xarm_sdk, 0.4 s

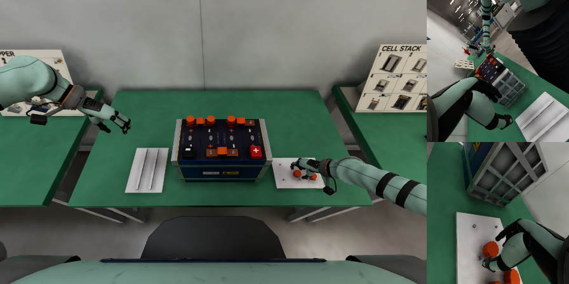R 370 -349 35, 0 0 -100, 76 65 0, 26, tips 13 12 105, 13 66 105, 5 37 62. L 404 293 282, 0 0 -100, -1 100 0, 38, tips 13 -14 104, 18 -65 105, 3 -65 105. Base. Head 0 54. Camera 89 0 704, 54 0 -84, 0 -100 0
right.set_servo_cartesian([370.1, -349.4, 34.9, 179.9, -0.1, 130.3])
right.set_gripper_position(279)
right.move_thumb(12.6, 12.4, 104.7)
right.move_index(12.7, 66.3, 105.3)
right.move_middle(5.4, 36.5, 62.5)
left.set_servo_cartesian([404.1, 293.1, 282.0, -180.0, -0.2, -179.3])
left.set_gripper_position(398)
left.move_thumb(12.6, -14.2, 104.3)
left.move_index(17.7, -64.6, 105.5)
left.move_middle(3.1, -64.6, 105.1)
base.move(0.0, 0.0, 0.0)
head.move(-0.1, 54.4)

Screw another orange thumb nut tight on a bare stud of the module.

right.set_servo_cartesian([370.3, -349.6, 33.2, 179.9, 0.0, 130.3])
right.set_gripper_position(201)
right.move_thumb(12.6, 17.6, 104.7)
right.move_index(12.7, 61.1, 105.3)
right.move_middle(5.4, 36.4, 61.7)
left.set_servo_cartesian([403.8, 293.3, 281.9, -179.9, -0.2, -179.3])
left.set_gripper_position(401)
left.move_thumb(12.7, -13.9, 104.3)
left.move_index(17.7, -64.6, 105.4)
left.move_middle(3.1, -64.3, 105.1)
base.move(0.0, 0.1, 0.0)
